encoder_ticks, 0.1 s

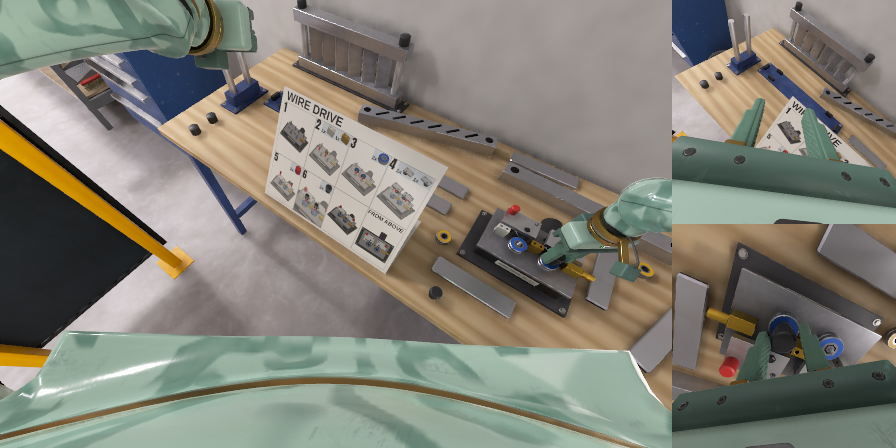R joints 76 77 -109 96 98 -64 36, 353 -480 104, 0 0 -100, -5 100 0, 35. L joints 94 46 -85 118 68 -94 -76, 564 180 429, 82 0 -57, 0 -100 0, 46. Torso joints 440. Base. Camera 102 2 660, 50 2 -87, 3 -100 0
2910,2930,805,3141,3168,1320,2462,35,3115,2567,1077,3389,2820,982,1185,46,440,0,0,2048

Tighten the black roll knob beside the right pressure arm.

2929,2928,781,3141,3169,1326,2160,35,3115,2567,1077,3389,2820,982,1184,46,440,0,0,2048
